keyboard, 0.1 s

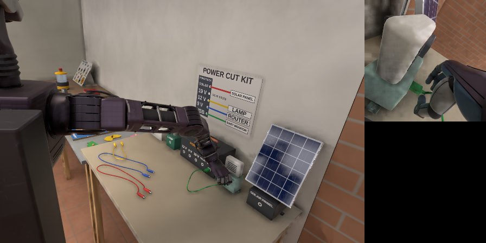R 229 593 768, 17 98 6, 59 -6 -81, 14, tips 14 21 91, 14 59 91, 5 36 62, -8 34 57, -18 33 50. Base. Camera 639, 3 37 93, 100 -8 0

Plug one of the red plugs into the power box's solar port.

> a8 r7 s6 i3 q1 x2 thumb 0 3 0 index 0 -2 -1 ring 0 0 -1 little 0 0 -1
